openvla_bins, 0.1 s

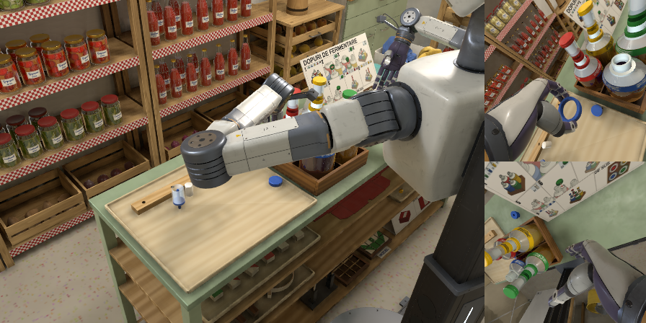R 487 -300 1541, -48 76 -44, -2 50 87, 96, tips 15 -12 123, 21 106 124, 4 106 125, -13 107 122, -28 104 102. L 91 -89 1325, 0 80 61, 11 60 -79, 50, tips 16 -14 124, 24 -80 125, 6 -79 125, -10 -43 56, -22 -42 51. Base. Camera 963, 0 -80 -61

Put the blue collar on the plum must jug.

128 128 128 128 128 128 255 128 128 128 128 128 128 128 128 128 128 128 128 128 128 128 142 120 130 128 131 130 94 128 128 128 128 128 128 128 128 128 128 128 128 128 128 128 128 128 128
